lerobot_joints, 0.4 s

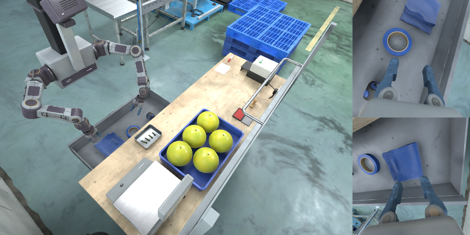R joints 98 40 66 94 60 -7 -35, 427 -199 934, 9 17 -98, -1 -98 -17, 36. L joints 96 37 47 85 21 -29 -111, 427 145 896, -1 -58 -82, -99 -13 10, 51. Torso joints 547. Base. Camera 1201 -463 2069, -34 52 -79, 78 62 7
{"right_j1.pos": 98.3, "right_j2.pos": 40.1, "right_j3.pos": 66.3, "right_j4.pos": 93.7, "right_j5.pos": 60.2, "right_j6.pos": -6.9, "right_j7.pos": -34.8, "right_grip.pos": 50, "left_j1.pos": 96.1, "left_j2.pos": 36.5, "left_j3.pos": 47.3, "left_j4.pos": 85.4, "left_j5.pos": 21.3, "left_j6.pos": -29.0, "left_j7.pos": -111.1, "left_grip.pos": 71, "t1.pos": 546.8, "forward.pos": 0.0, "left.pos": 0.0, "turn_left.pos": 0.0}

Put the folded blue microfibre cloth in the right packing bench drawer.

{"right_j1.pos": 91.1, "right_j2.pos": 18.4, "right_j3.pos": 62.9, "right_j4.pos": 85.5, "right_j5.pos": 59.0, "right_j6.pos": 8.5, "right_j7.pos": -22.4, "right_grip.pos": 65, "left_j1.pos": 96.0, "left_j2.pos": 36.5, "left_j3.pos": 47.3, "left_j4.pos": 85.5, "left_j5.pos": 21.3, "left_j6.pos": -28.9, "left_j7.pos": -111.0, "left_grip.pos": 71, "t1.pos": 546.8, "forward.pos": 0.2, "left.pos": 0.0, "turn_left.pos": 0.0}
